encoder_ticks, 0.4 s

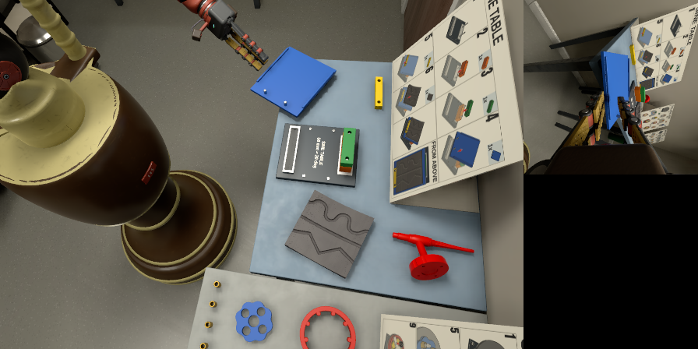R joints -77 24 61 76 -75 66 69, 374 410 49, 84 -29 -46, 43 -16 89, 27. Torso joints 260. Camera 719 -203 793, -26 34 -91, 93 35 -13
1169,2322,2737,2908,1198,2801,2837,27,260

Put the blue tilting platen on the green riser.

1157,2350,2739,2888,1190,2829,2851,27,260
